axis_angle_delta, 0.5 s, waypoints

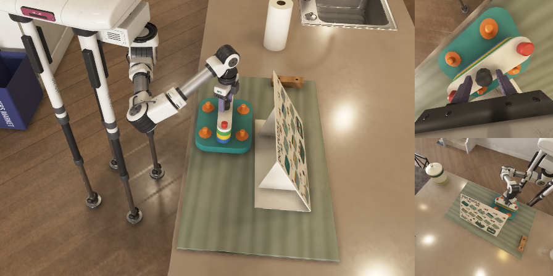R 629 -116 140, 1 0 -100, 17 98 0, 54. Base. Camera 907 -1192 1226, -20 62 -76, 95 32 1

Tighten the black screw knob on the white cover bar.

position: 0.1 0.1 0.0; rotation: 0.00 0.00 1.00 35.4
base: 0.0 0.0 0.0
